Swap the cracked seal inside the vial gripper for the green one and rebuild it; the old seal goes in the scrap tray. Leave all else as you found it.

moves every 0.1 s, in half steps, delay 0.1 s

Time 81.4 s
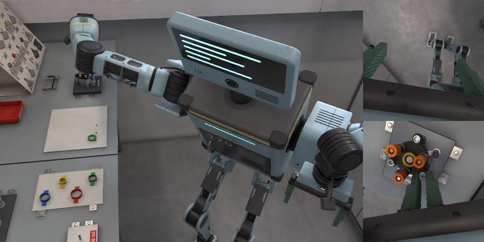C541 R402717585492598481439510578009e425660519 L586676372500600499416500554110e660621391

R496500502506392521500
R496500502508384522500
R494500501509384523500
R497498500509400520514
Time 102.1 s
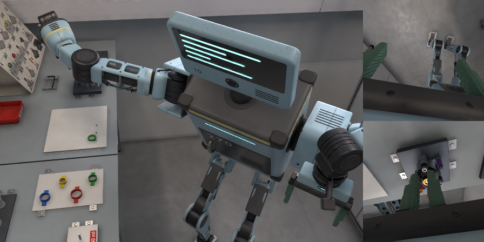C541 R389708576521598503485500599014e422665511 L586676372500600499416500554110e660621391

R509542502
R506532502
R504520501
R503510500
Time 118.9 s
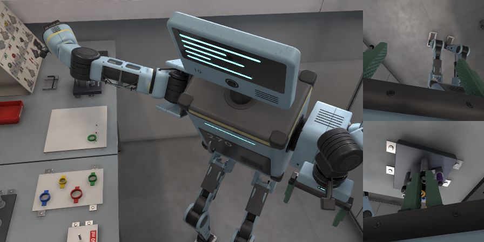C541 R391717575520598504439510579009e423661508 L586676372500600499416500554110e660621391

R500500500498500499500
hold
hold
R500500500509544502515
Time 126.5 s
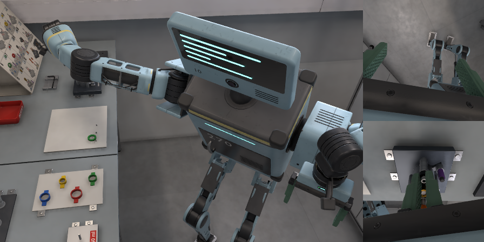C541 R391716576520598504452506588009e422661508 L586676372500600499416500554110e660621391

R499500502510558503500
R499502504520598504500
R499502504522606502500
R499500504520606504500
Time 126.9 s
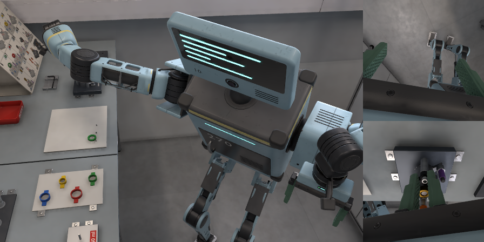C541 R391717576520598503471503596014e422663509 L586676372500600499416500554110e660621391

R500498503519598505500
R500500503513560503500
R502500501504522501500
R500500500
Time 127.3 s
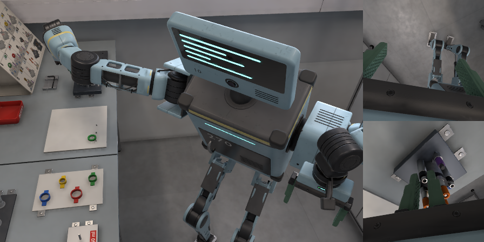C541 R391716576521598503536490593014e422665510 L586676372500600499416500554110e660621391

R500500500500500500500
hold
R500500500498492499486
R500500497491456498500
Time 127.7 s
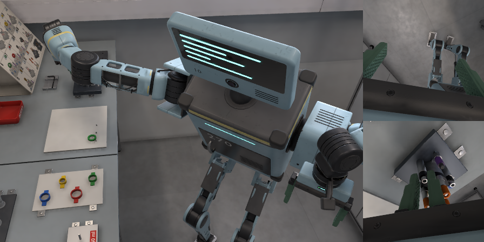C541 R391716577521598503537489592014e422665510 L586676372500600499416500554110e660621391

R501502496483418496500
R501502496478400495500
R501500496477394497500
R502500494477394497500
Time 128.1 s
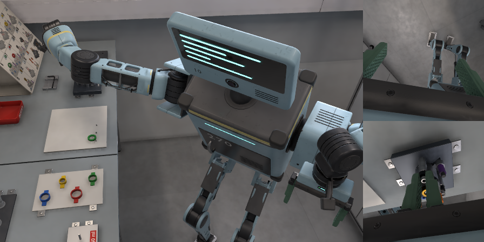C541 R391716576521598503478502597009e422664509 L586676372500600499416500554110e660621391

R502500494480410496514
R501500498496488499505e502490504
R500502500513570503500
R499502502520610504500
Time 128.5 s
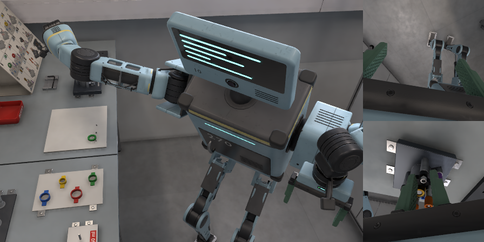C541 R391716575520598503448508585015e422661508 L586676372500600499416500554110e660621391

R499500504523618503500
R501500506525616505500
R499500504522598505486
R500500500504518501500
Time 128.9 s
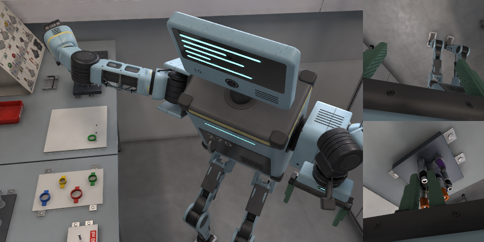C541 R391717576520598503530491595010e422665509 L586676372500600499416500554110e660621391

R500500497485434496500
R499500494477392494500
R499500494475384495500
R502498494474384497500
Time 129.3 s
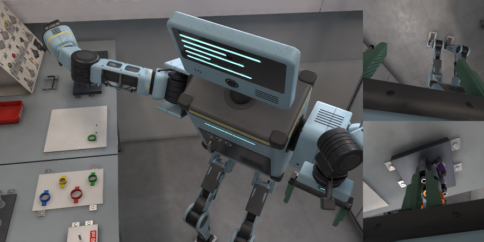C541 R391717576521598503483500599009e422664509 L586676372500600499416500554110e660621391

R502498494477400497514
R500498497496482499505e502490501
R499500502514568501500
R500502503522608505500
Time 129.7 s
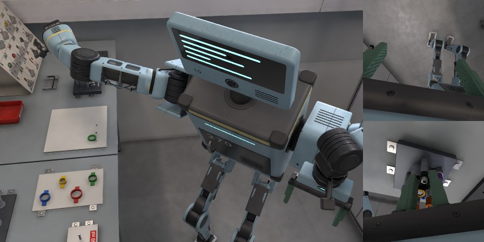C541 R390716575521598503448508585014e422661508 L586676372500600499416500554110e660622391

R501500506525616505500
R501500506525618505500
R499500504520600504487
R500500500504520501500
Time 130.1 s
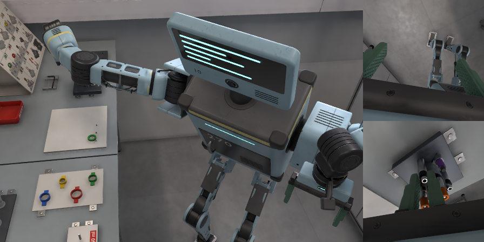C541 R391716576521598503530490595009e422665509 L586676372500600499416500554110e661622391

R500500497486434499500
R499500494477392497500
R499500494475384495500
R502500494475384495500e501480498
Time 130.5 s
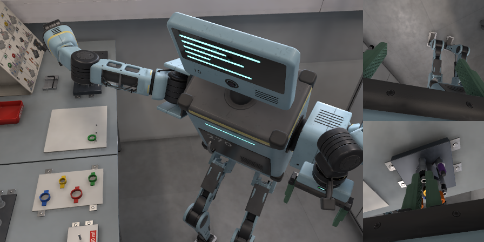C541 R391716576520598503483500599008e422664509 L586676372500600499416500554110e660622391

R502500494478400495514
R501500498494480498505
R499502502514568501500
R500502503523610503500
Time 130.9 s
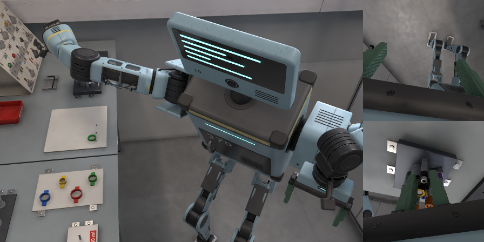C541 R391716575521598503448508585014e422662508 L586676372500600499416500554110e660621391

R499500504525616505500
R501500506523616506500
R501500506519600505487
R502500501503520500500
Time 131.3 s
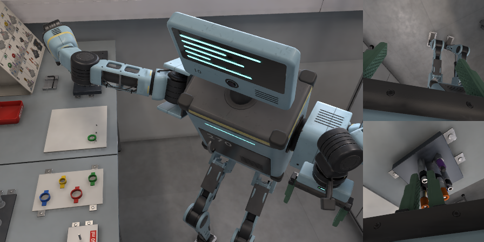C541 R391716576520598503530491595010e422665509 L586676372500600499416500554110e660621391

R500500497487432497500
R499500494477392497500e504482493
R499500494475384495500
R502500494475382495500
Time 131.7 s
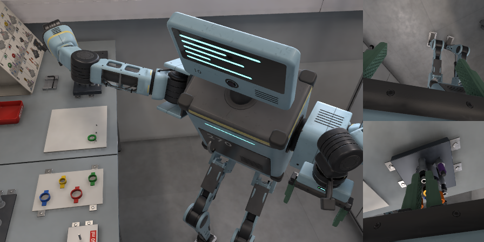C541 R391716576520598503484500599009e422664509 L586676372500600499416500554110e660621391

R502498494478400495515
R501500498496482499505
R499500502513568503500
R499500504522608505500
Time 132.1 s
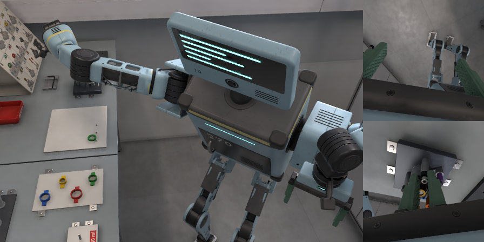C541 R391716575520598503448508585014e422662508 L586676372500600499416500554110e660621391

R499500504523616503500
R501500506523616503500
R501500506520600504487
R500500500506524502500
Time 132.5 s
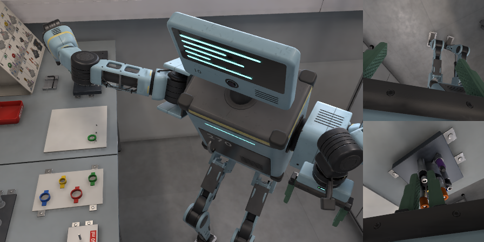C541 R391716577521598503530491595009e422665509 L586676372500600499416500554110e660621391

R500502497488442498500e501490496
R499502494480404496500
R499502494478396495500
R501500496478394495500
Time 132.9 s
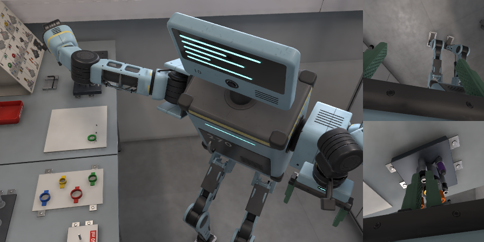C541 R391716576520598503490499600008e422664509 L586676372500600499416500554110e660622391

R502500494478402495514
R503500497485438496506
R502502501496484499500
R500502503509544502500
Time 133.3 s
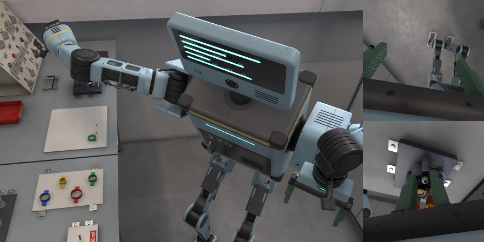C541 R391716575521598503438511578015e422662508 L586676372500600499416500554110e660622391

R497502503520590504500
R499500504523610503500
R499500504522610505500e501506506
R500500503519592505500
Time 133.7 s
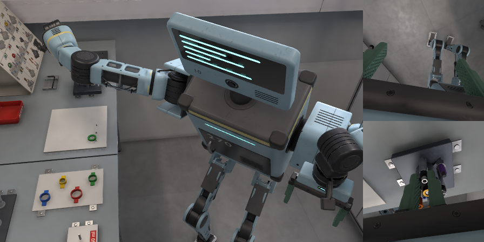C541 R391716576521598503499497600014e422665509 L586676372500600499416500554110e660622391

R502500501513560503486
R500500500500496500500
R497500497487436497500
R498500496480410496500
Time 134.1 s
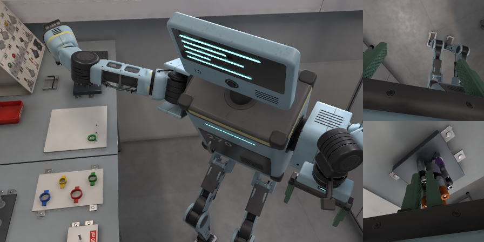C541 R391716576520598503520493598009e422665509 L586676372500600499416500554110e660622391

R499500494480404496500
R499500494480404496500
R501498496480412496500
R501498496487444497500
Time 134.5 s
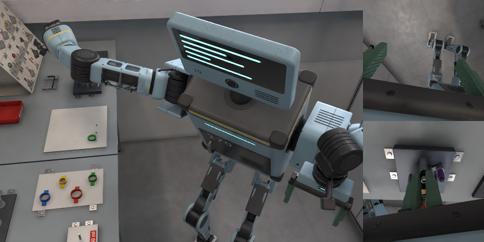C541 R391716576521598503452507587009e422663508 L586676372500600499416500554110e660622391

R500500497496480499500
hold
hold
R500500497498500499515
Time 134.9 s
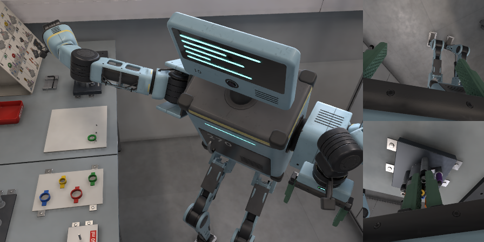C541 R391716576521598504438510578009e422662508 L586676372500600499416500554110e660622391

R500500497497500500505
R500500500500502500500
hold
R502500501504526501500
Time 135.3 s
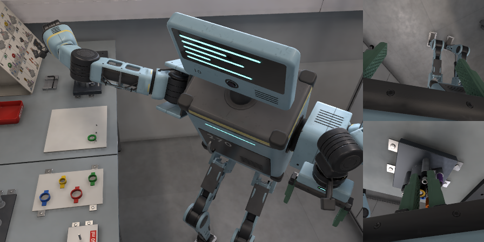C541 R391716575521598503438511578014e422662508 L586676372500600499416500554110e661622391

R500500503515570504500
R499500504522602505500
R499500504523612503500
R499500504520602504500
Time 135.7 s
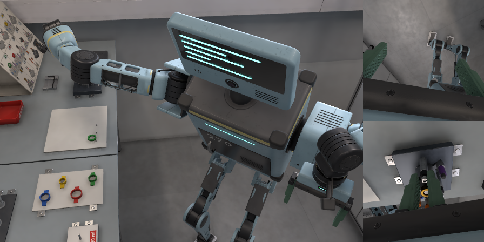C541 R391716576520598503488499599014e422664508 L586676372500600499416500554110e660622391

R500500503516578503500
R500500500506530502486
R498500499493464499500
R500500497483418496500e504484495
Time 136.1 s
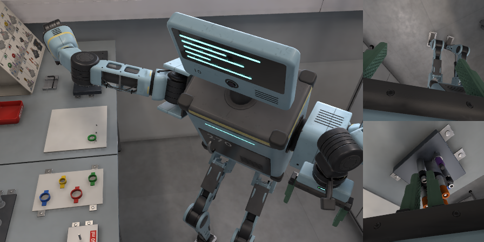C541 R391716576520598503527491596009e422666509 L586676372500600499416500554110e660622391

R499500494480404496500
R501500496480404496500
R501500496480404496500
R501500496484428497515
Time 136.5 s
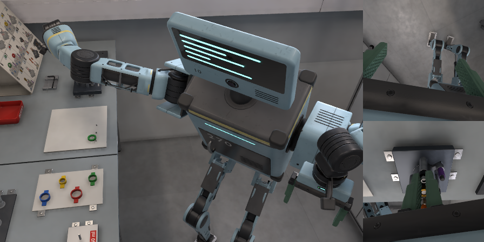C541 R391716576520598504458505591009e422663508 L586676372500600499416500554110e660621391

R500500497491466498505
hold
R502500501
R502500501506526502500
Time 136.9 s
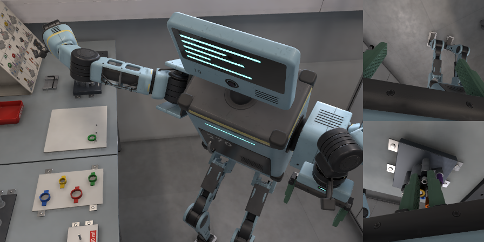C541 R391716575521598503437511577014e422662508 L586676372500600499416500554110e660621391

R500500503516570503500
R499500504522602502500
R498502506523612503500
R499502504522602505500
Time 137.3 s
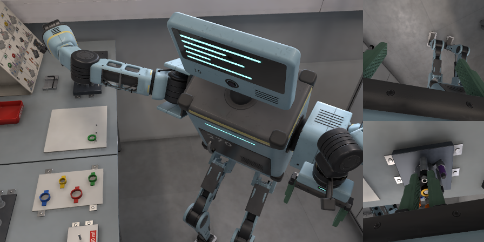C541 R391716576521598503488499599014e422664509 L586676372500600499416500554110e661621391

R500500503517580504500
R500498500506530502486
R500500497491462498500
R500502497483418496500
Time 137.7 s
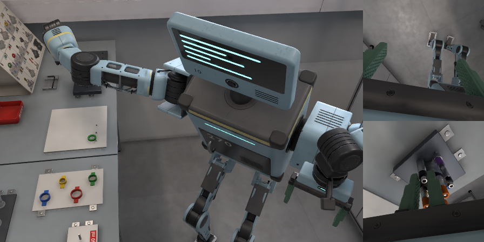C541 R391716576521598503527491596010e422666509 L586676372500600499416500554110e660621391

R501502496480406496500
R501500496480406496500e501480498
R501500496480404496500
R501500496484426497500
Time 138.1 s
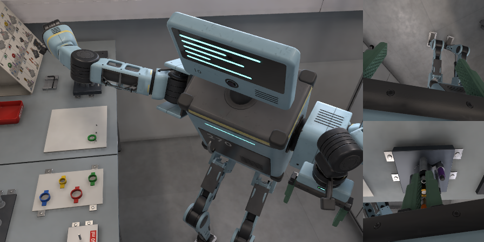C541 R391716576521598503458506591009e422663509 L586676372500600499416500554110e660621391

R503500497491464498500
R501500498
hold
hold
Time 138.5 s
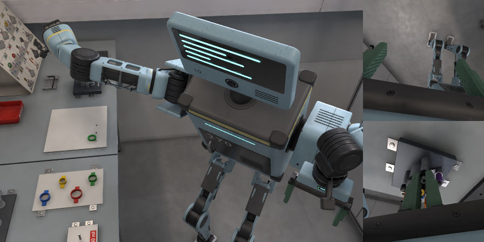C541 R391716575520598503437510577009e422661508 L586676372500600499416500554110e660621391

R501498498
R501496498
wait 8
R501500498
R501502498500500500514
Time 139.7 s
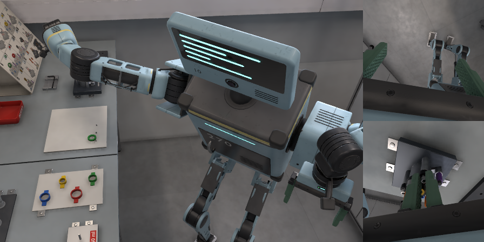C541 R391716575520598503437510577009e422661508 L586676372500600499416500554110e660621391

R501502498500500500505
hold
hold
R499500502501508498500
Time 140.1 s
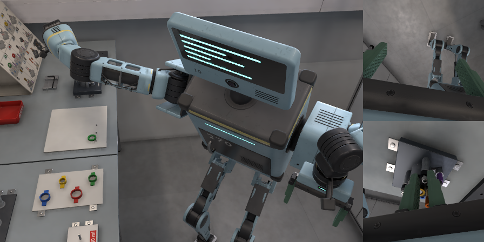C541 R391716575520598503437510577014e422661508 L586676372500600499416500554110e661621391

R499502502510548500500
R497502503519590505500
R499502504522608505500
R501500506522608505500
